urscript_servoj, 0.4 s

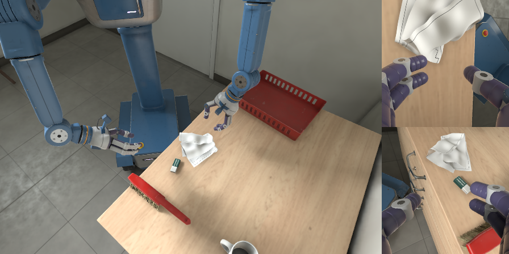R joints 103 -4 77 68 -60 -80, 541 -9 151, -14 79 -60, 90 36 26, 59, tips 0 -38 145, 12 38 146, -12 38 146. L joints 118 33 99 10 -29 6, 466 297 121, -5 -40 -91, -72 -62 31, 43, tips 0 31 145, 12 -30 146, -12 -29 146. Torso joints 689. Camera 997 153 799, -60 6 -80, 13 99 -2
servoj([1.8009, -0.0738, 1.3470, 1.1894, -1.0504, -1.4034]) # right
rq_move(136) # right
set_thumb([0.000, -0.038, 0.145]) # right
set_index([0.012, 0.038, 0.146]) # right
set_middle([-0.012, 0.038, 0.146]) # right
servoj([2.0614, 0.5758, 1.7203, 0.1773, -0.5103, 0.1012]) # left
rq_move(167) # left
set_thumb([0.000, 0.031, 0.145]) # left
set_index([0.012, -0.030, 0.146]) # left
set_middle([-0.012, -0.029, 0.146]) # left
set_torso([0.689])

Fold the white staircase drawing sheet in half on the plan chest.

servoj([1.6299, -0.1401, 1.3412, 1.5220, -1.0919, -1.4704]) # right
rq_move(135) # right
set_thumb([0.000, -0.039, 0.145]) # right
servoj([2.0605, 0.6148, 1.7386, 0.1372, -0.5034, -0.2051]) # left
